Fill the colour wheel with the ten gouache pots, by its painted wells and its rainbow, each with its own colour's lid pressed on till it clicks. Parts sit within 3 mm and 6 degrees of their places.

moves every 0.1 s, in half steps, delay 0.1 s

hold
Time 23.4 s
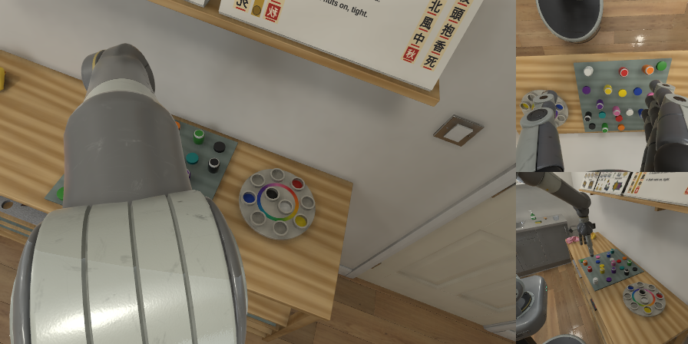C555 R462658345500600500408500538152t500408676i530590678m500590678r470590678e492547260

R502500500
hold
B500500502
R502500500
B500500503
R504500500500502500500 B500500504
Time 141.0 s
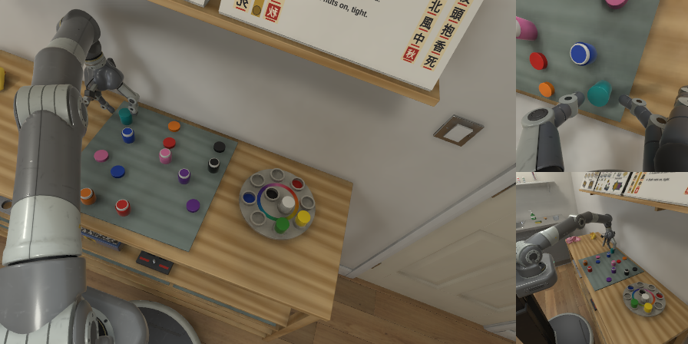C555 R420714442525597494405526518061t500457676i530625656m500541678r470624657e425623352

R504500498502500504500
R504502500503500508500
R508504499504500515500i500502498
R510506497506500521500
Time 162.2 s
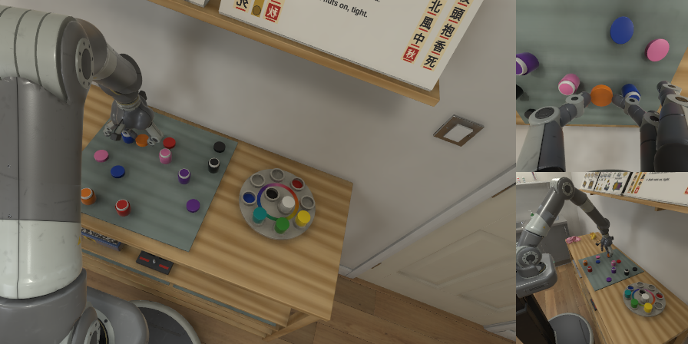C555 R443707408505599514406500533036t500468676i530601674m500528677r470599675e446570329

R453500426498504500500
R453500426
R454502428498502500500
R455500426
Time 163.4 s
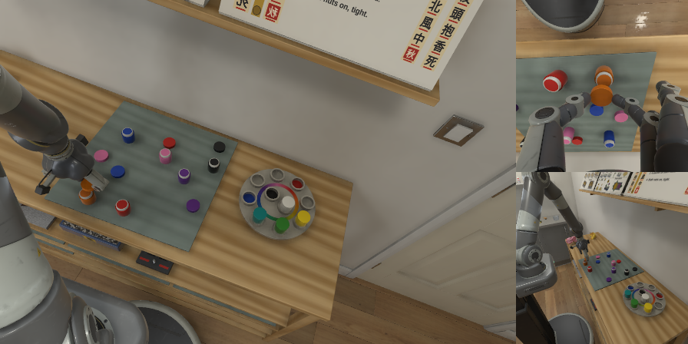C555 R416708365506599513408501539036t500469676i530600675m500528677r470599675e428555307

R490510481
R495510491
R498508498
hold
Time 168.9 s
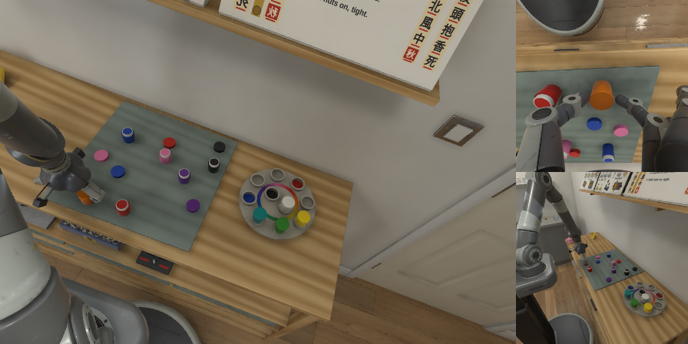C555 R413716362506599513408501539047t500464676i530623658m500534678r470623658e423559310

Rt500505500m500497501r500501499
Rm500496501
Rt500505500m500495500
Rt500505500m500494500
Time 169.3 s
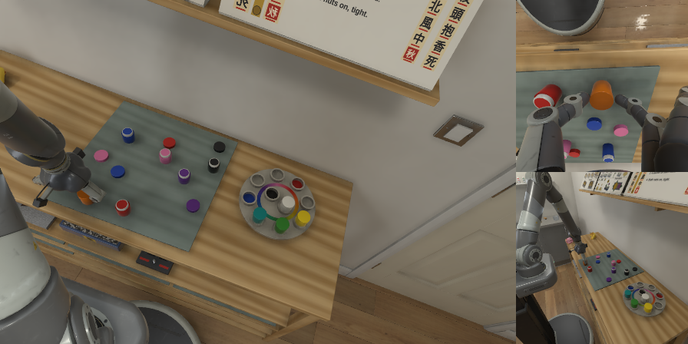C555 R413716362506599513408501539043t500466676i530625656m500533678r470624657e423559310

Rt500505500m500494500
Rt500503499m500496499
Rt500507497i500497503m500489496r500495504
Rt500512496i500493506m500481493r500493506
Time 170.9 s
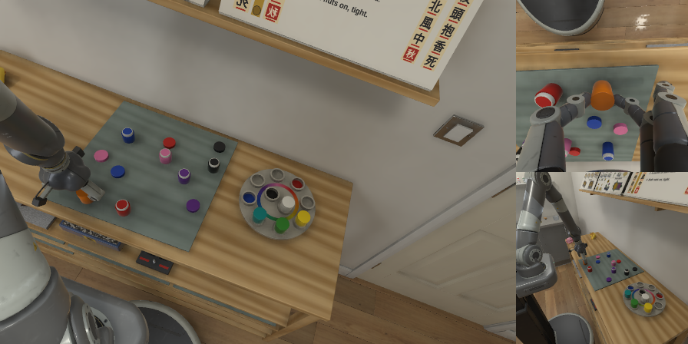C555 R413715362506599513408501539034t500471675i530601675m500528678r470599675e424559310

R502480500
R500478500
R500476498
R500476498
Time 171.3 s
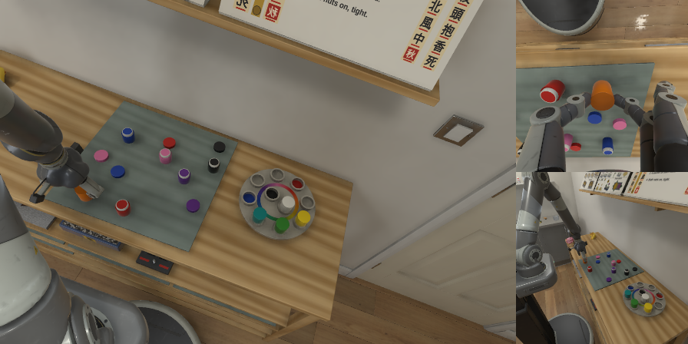C555 R413710362506599513408501539034t500471675i530601674m500528678r470599675e426556307

R500478500
R500480500
R500482502
R500486500
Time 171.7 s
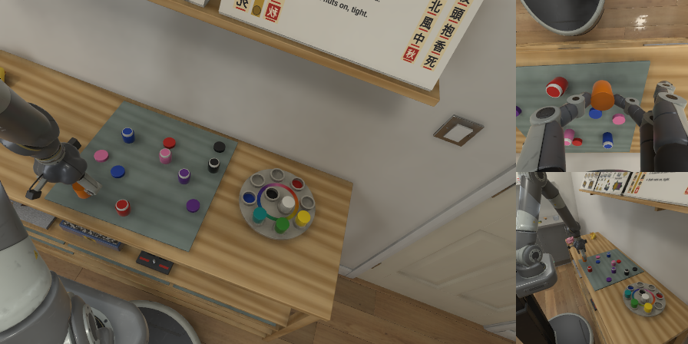C555 R413706362506599513408501539034t500471675i530601674m500528678r470599675e428554303

R500492500
R500494500
hold
hold
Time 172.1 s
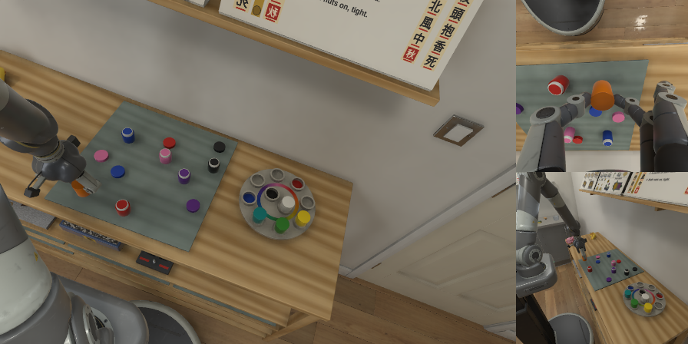C555 R413704362506599513408501539034t500471675i530601674m500528678r470599675e429553302

hold
R506496501
R512492501
R522488501
R534488502
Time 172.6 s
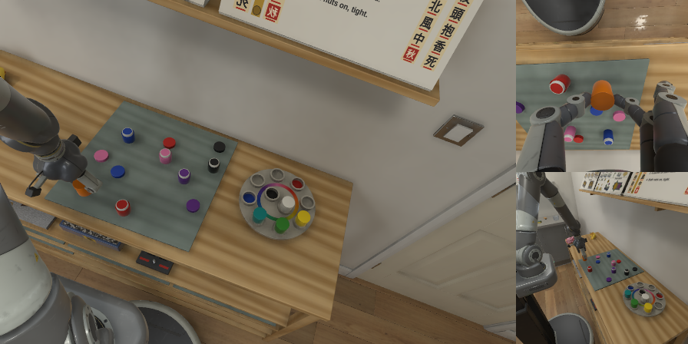C555 R415703362506599513408501539034t500471675i530601674m500528678r470599675e430552301

R546490504
R558494503500502500500
R572498505500504500500
R582500506500506500500
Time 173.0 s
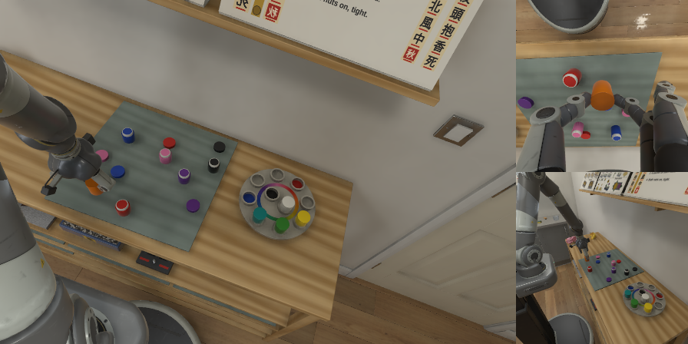C555 R425701363506599513408501539034t500471675i530601674m500528678r470599675e435551300

R586500506500506500500
R586498506500506500500e528498503
R586498506500506498500
R584500506500506498500
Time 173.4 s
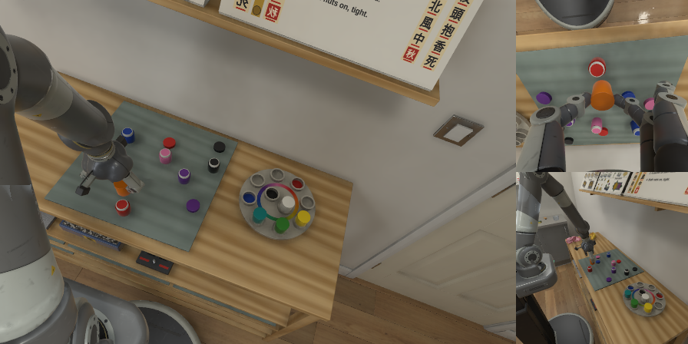C555 R443701364506599512410500543034t500471675i530601674m500528678r470599675e443550301

R586500508500506500500
R586498508500508500500
R586498506500508498500
R584500504500506498500
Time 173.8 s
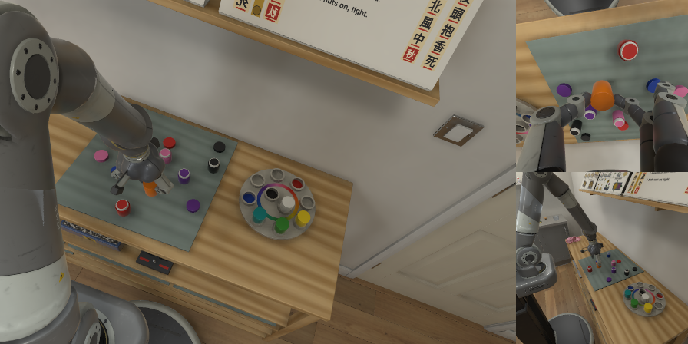C555 R462701366507599512412500548034t500471675i530601674m500528678r470599675e451550302

R586500506500506500500
R586498506500506500500
R586498506500506498500
R584500504500506498500
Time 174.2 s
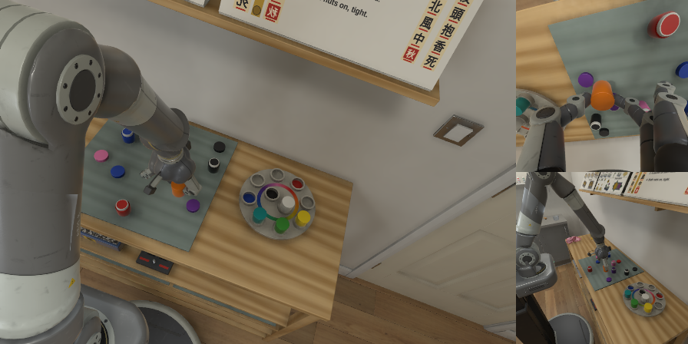C555 R481701367507599512414500551034t500471675i530601674m500528678r470599675e460552304

R586500506500506500500
R586500504500506500500
R586500504500506498500
R584498506502506498500
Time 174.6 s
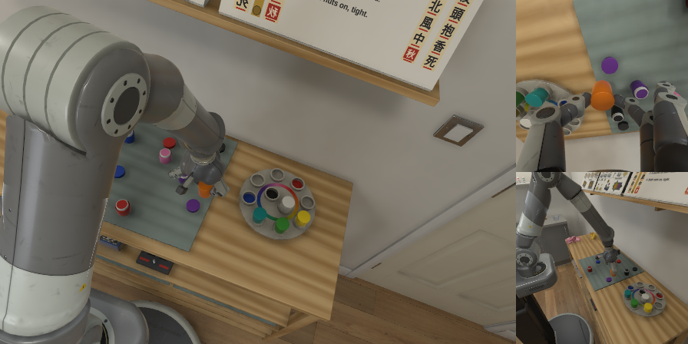C555 R500701368508599511417501555034t500471675i530601674m500528678r470599675e469554306

R584498506502506500500
R584498506500506500500
R584500504500506498500
R584500506500506498500
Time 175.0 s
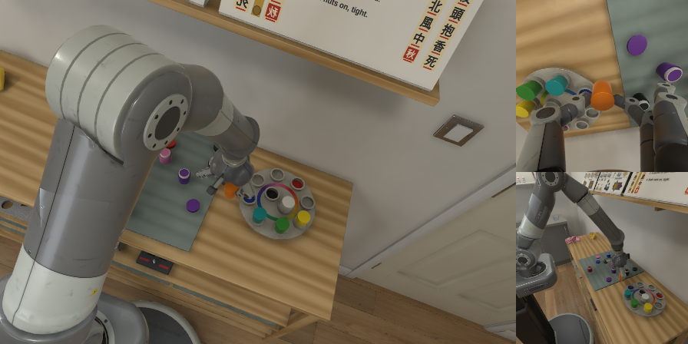C555 R519701370508599511419500559034t500471675i530601674m500528678r470599675e478558307

R586500506500506500500e537524513
R588500505500508500500
R586500506502506498500
R584498506502506498500
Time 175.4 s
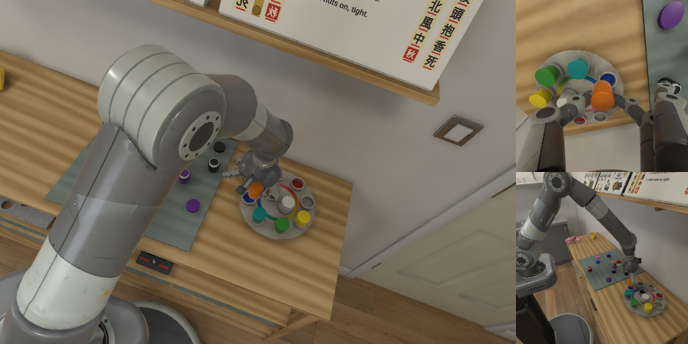C555 R538701371509599510422500563034t500471675i530601674m500528678r470599675e487563309

R584498506500506498500
R586500506500506500500
R586500506500506500500
R584498504
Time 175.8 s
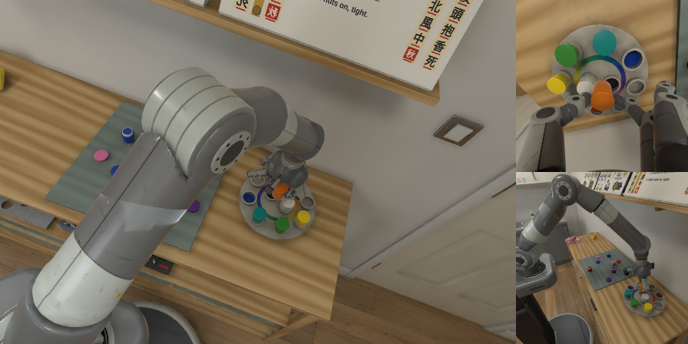C555 R557701373509599510425500566034t500471675i530601674m500528678r470599675e497570311

R584498504
R582502506
R570512504
R550522504
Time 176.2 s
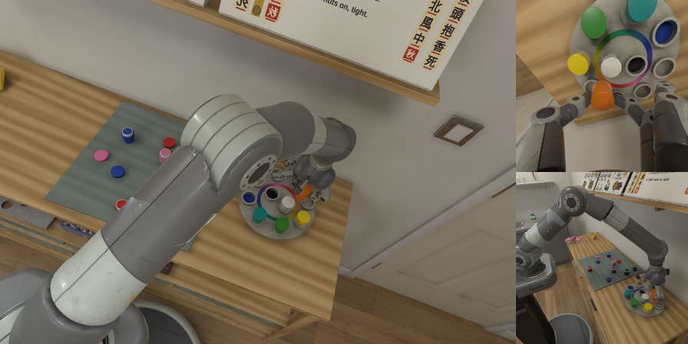C555 R576701374509599510426500568034t500471675i530601674m500528678r470599675e507580312

R524530503
R506534501
R500526500
R498516500
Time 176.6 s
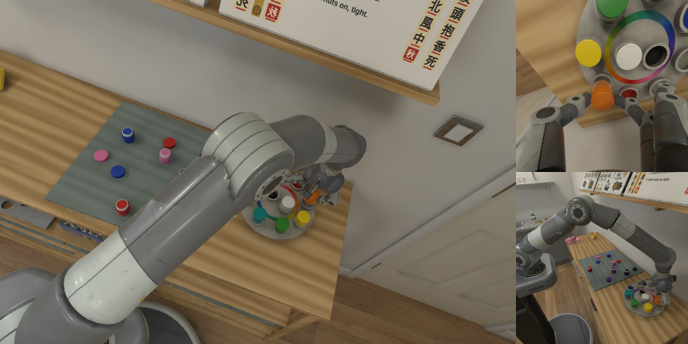C555 R583707374510599510426500568034t500471675i530601674m500528678r470599675e512587314

R498508500
hold
hold
hold
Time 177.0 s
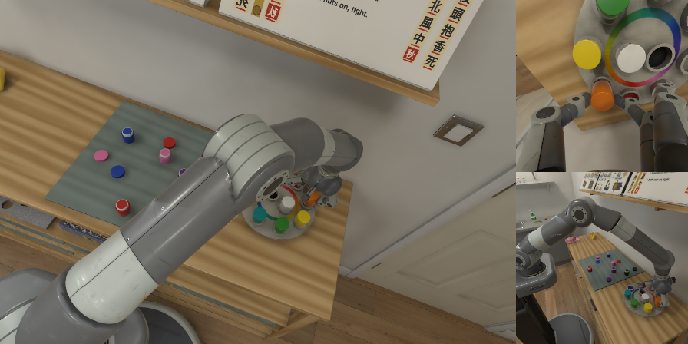C555 R583710374510599510426501568034t500471675i530601674m500528678r470599675e512588314

R500500498504500502500
R500502498505500505500
R502502498
R500504500
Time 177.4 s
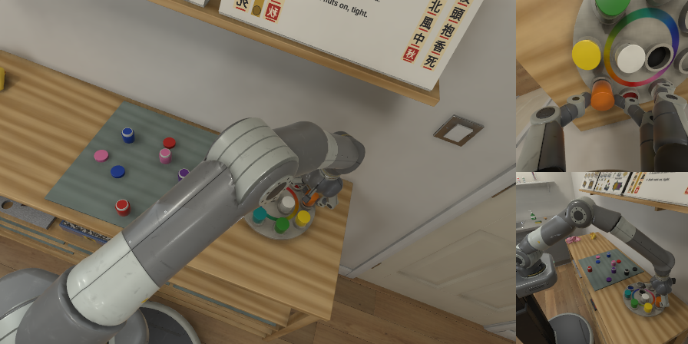C555 R583710374508599512426498568034t500471675i530601674m500528678r470599675e513588313

R500504500502500500500
R500506500
R500506498
R500508502
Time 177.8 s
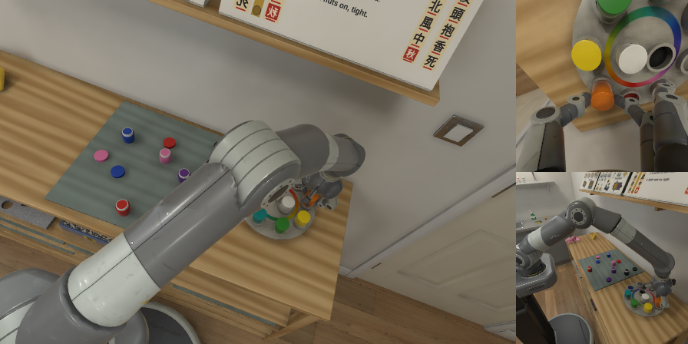C555 R583712374508599513426497567034t500471675i530601674m500528678r470599675e514589312

R500508500
R500510500
R500508500
R498508500
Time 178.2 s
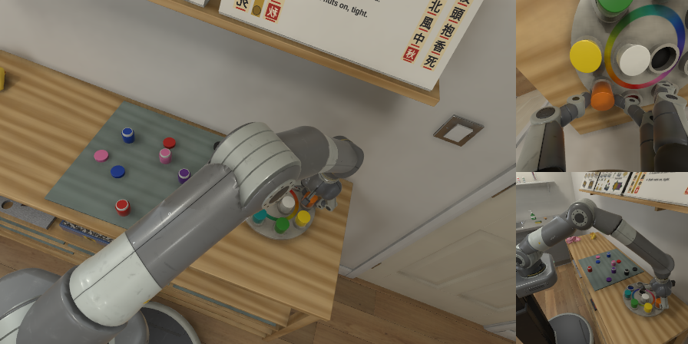C555 R583714374508599513426497567034t500471675i530601674m500528678r470599675e515590312

R498506500
R500504500
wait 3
R500502500t500506498i500504498m500489497
Rt500499500i500501500m500499500
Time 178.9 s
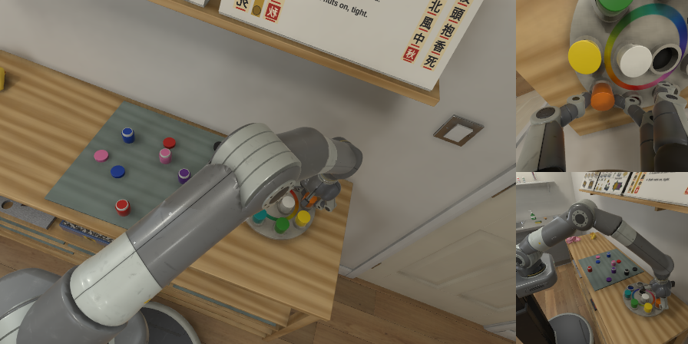C555 R583715374508599513426497567034t500471675i530601674m500528678r470599675e515590313

Rt500498500m500501500
Rt500497500m500503500
Rt500497500m500503500
Rt500493500i500508495m500507500r500507496
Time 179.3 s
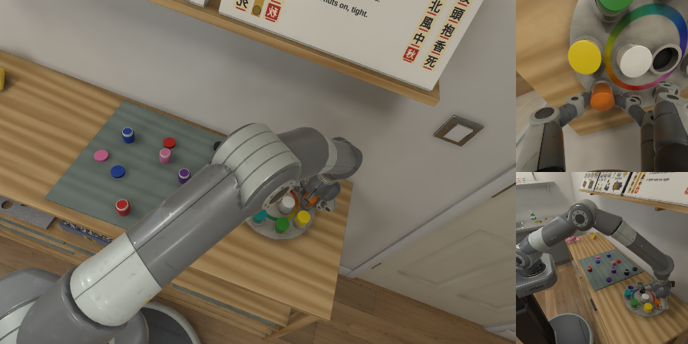C555 R583715374508599513426497567038t500469675i530600675m500530678r470599675e515591313

Ri500516489m500505500r500514491
Ri500513491m500504500r500515491
Ri500515489r500514490
Ri500511492r500513490
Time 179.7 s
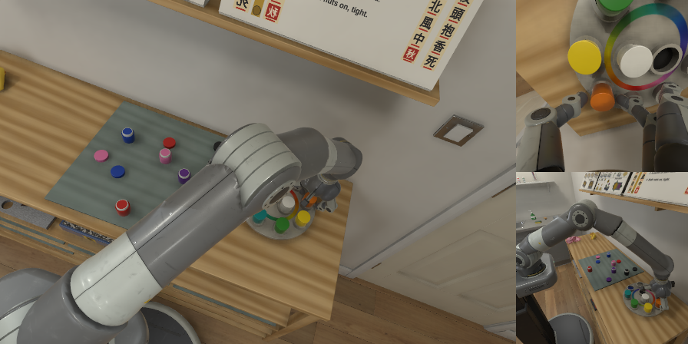C555 R583715374508599513426497567050t500463675i530609670m500536678r470610668e515591313

Rr500510492
Ri500505495
Ri500506494
Rr500501499
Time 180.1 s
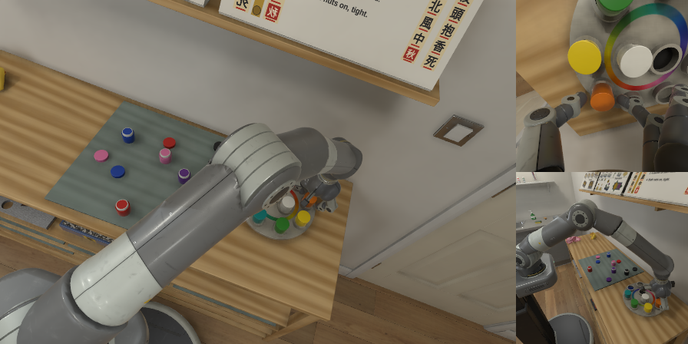C555 R583715374508599513426497567051t500462675i530619662m500536678r470624658e515591313

hold
R500496500
R500490500
R500478500
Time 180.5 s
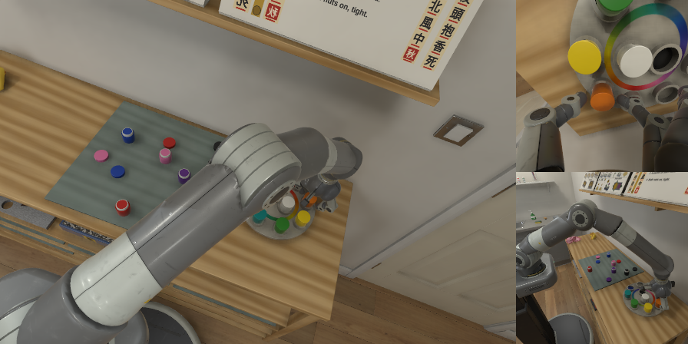C555 R583715374508599513426497567051t500462675i530624657m500536678r470623658e515590313

R498466500r500502498
R492458503
R481452508
R458460515498500502500e465468508
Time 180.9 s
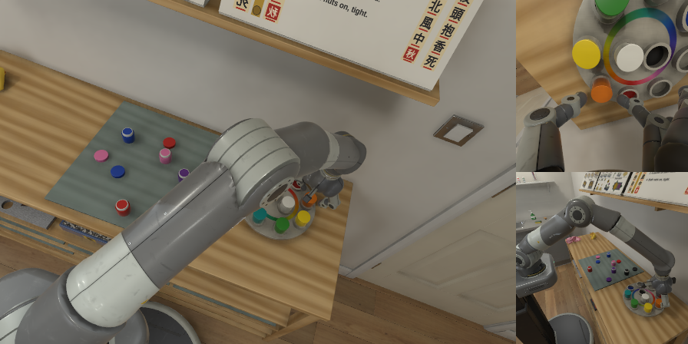C555 R583708375508599513426497567051t500462675i530624657m500536678r470623659e513586311

R432480528
R413496538498498502500
R407500539496498502500
R407500537496498502500
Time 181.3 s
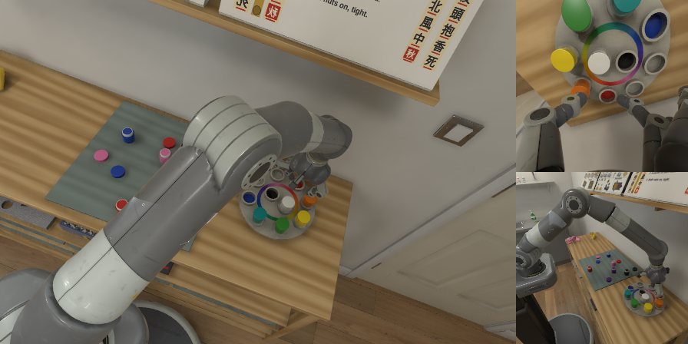C555 R569702380507599513426497567051t500462675i530624657m500536678r470623659e505580314

R405500539496498502500
R404500541496498503500
R402500540496496503500
R403500539496496502500
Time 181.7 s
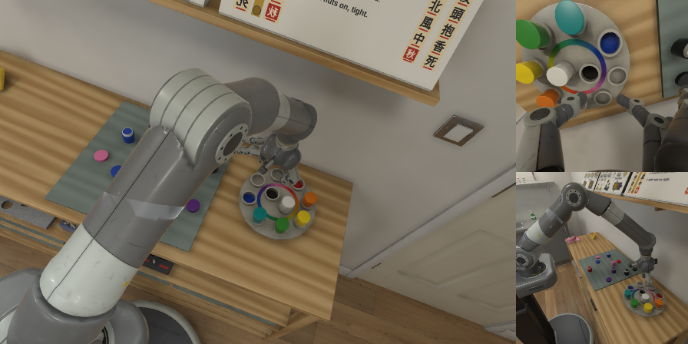C555 R548702389506599510425498566051t500462675i530624657m500536678r470623659e494576319

R402500540496498502500
R402500540496498503500
R404500541
R405498539496498502500e451502524
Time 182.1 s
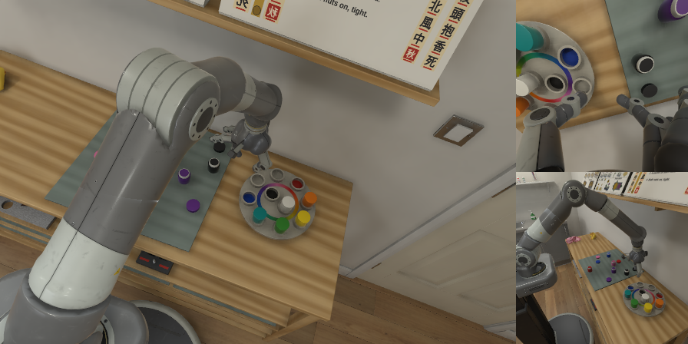C555 R526703397504600507424499565051t500462675i530624657m500536678r470623659e484574324

R405498539496496502500
R405498539496496503500
R405498537
R405500539498498502500
